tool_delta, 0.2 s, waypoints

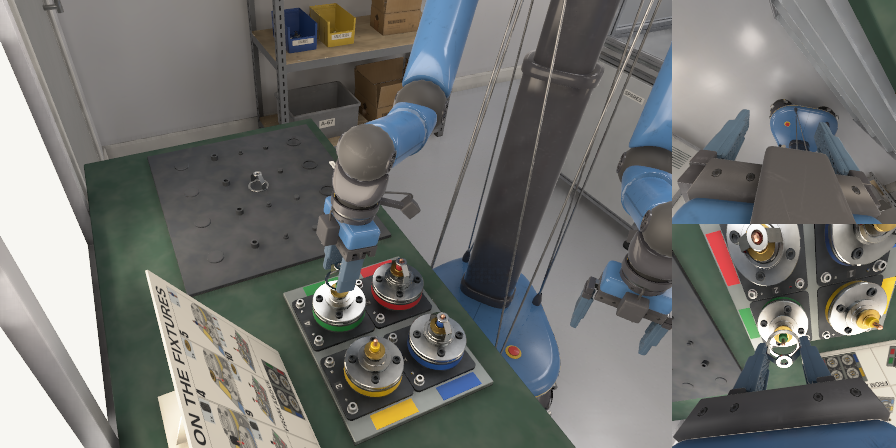R 19 586 543, -13 99 -5, 39 0 -92, 43. L 463 658 492, 0 100 0, -87 0 49, 94. Base. Camera 704, 2 66 75, 100 -2 0

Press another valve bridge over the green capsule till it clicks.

R502499514500500500490 L500500500
